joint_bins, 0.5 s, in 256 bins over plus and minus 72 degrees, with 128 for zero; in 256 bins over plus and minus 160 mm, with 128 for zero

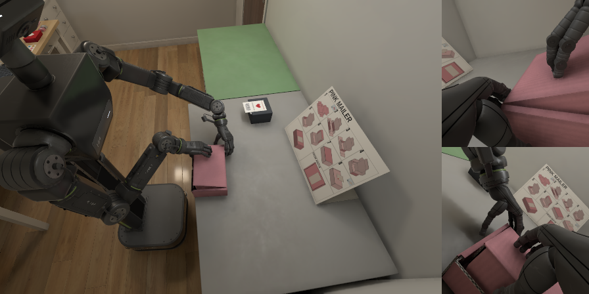R joints 3 3 -47 114 -23 -74 35, 414 43 88, 18 4 -98, 96 20 18, 67, tips 14 2 105, 18 82 105, 4 82 105, -10 76 102, -22 75 92. L joints 34 31 -49 69 103 -52 -43, 507 90 38, -27 -46 -85, -63 75 -20, 74, tips 12 4 104, 18 -83 105, 3 -82 105, -11 -83 102, -23 -81 89. Torso joints 841. Base. Camera 503 -453 867, 1 56 -83, 100 -5 -3

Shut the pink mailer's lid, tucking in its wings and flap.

127 128 129 127 130 125 127 240 127 117 128 128 132 127 128 133 128 128 134 128 128 132 126 128 128 128 128 128 128 128 225 128 128 128 128 128 128 128 128 128 128 128 128 128 128 128 128 128 128 128
